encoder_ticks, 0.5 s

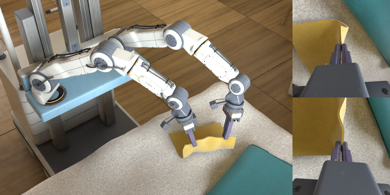R joints -34 53 69 4 42 -38, 785 169 101, 20 20 -96, 92 -37 11, 3. L joints 16 56 63 13 63 45, 834 294 101, 4 -19 -98, 92 -38 11, 3. Torso joints 452. Camera 1542 -550 1322, -61 41 -68, 58 81 -4
1662,2655,2832,2099,2524,1617,3,2230,2683,2760,2193,2762,2563,3,452

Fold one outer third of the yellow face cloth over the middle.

1559,2617,3046,1783,2308,1967,0,2310,2593,3085,2397,2495,2271,5,452
